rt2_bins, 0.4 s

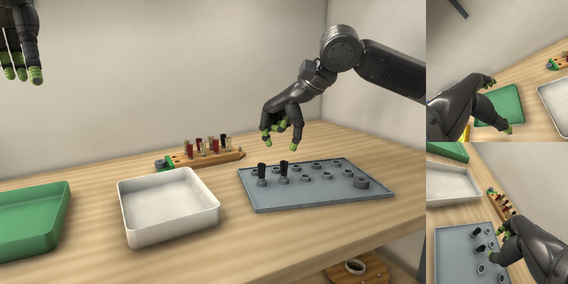R 383 -283 94, 1 0 -100, 100 9 1, 25, tips 15 19 124, 15 75 126, 6 43 74, -10 40 66, -21 40 59. L 580 108 288, 0 0 -100, -98 22 0, 96, tips 15 12 123, 21 -106 124, 4 -106 125, -13 -107 122, -28 -104 102. Camera 62 254 322, 66 -67 -33, -73 -68 -7

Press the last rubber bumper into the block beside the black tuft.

0 89 112 123 128 127 136 187 128 128 128 128 128 128 128 128 128 128 128 128 128 128 128 128 128 128 128 128 128 0 128 128 128 128 128 128 128 128 128 128 128 128 128 128 128
